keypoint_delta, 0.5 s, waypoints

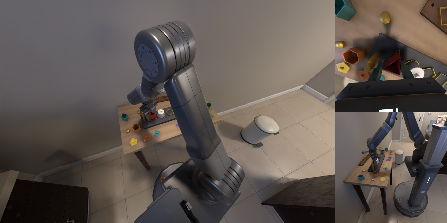R -116 628 449, 0 100 0, 62 0 78, 49. Base. Head 54 52. Camera 1519, 0 79 61, 100 0 0

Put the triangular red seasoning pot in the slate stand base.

R501514501505500507494500492 B500500500
